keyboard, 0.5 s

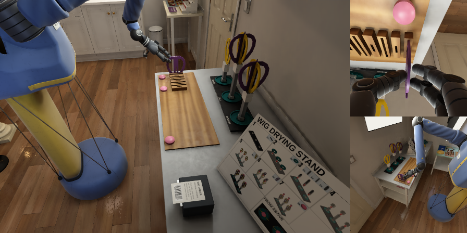R -61 615 1250, 70 71 13, -15 -4 99, 7, tips 0 -15 177, 15 16 178, -15 13 179. Base. Camera 1556, -2 68 74, 100 2 0

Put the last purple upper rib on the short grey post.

> x7 thumb 0 -1 -1 index 0 -6 0 middle 0 1 -1
